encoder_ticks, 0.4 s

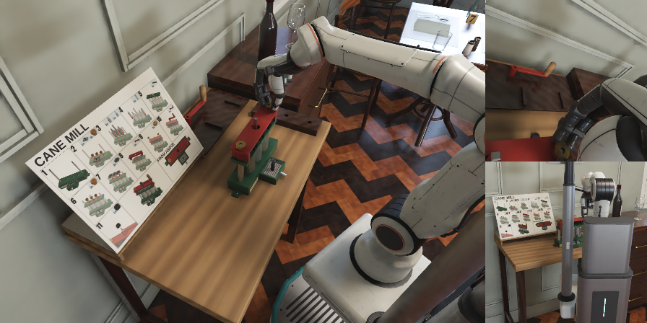R joints -1 -16 114 -24 53 3, 551 5 195, 2 1 -100, 98 -19 2, 15, tips 14 48 175, 34 84 177, 10 86 178, -14 60 79, -33 59 72. Torso joints 379. Camera -29 578 792, 53 -43 -73, -63 -78 0
2035,1863,3345,1779,2647,2081,15,14,48,175,34,84,177,10,86,178,-14,60,79,-33,59,72,379

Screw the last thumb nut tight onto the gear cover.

1988,1868,3345,1637,2687,2283,0,33,75,165,30,70,172,8,72,172,-15,60,80,-32,59,72,379
